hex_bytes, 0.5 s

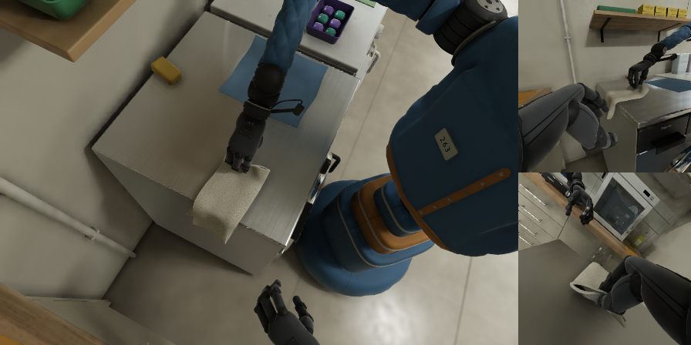R 29 720 325, -9 98 -20, -40 -22 -89, 0, tips 17 35 124, 24 52 125, 6 50 125, -13 48 121. L 123 704 20, 3 74 67, 84 34 -42, 42, tips 17 -18 124, 26 -76 124, 6 -76 124, -15 -76 121. Camera 1618, 9 92 39, 100 -9 0

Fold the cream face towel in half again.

7F35C0772821808805FFF800800800800800800800800800800800800800800800800800800900800800800800800800800800800800800800
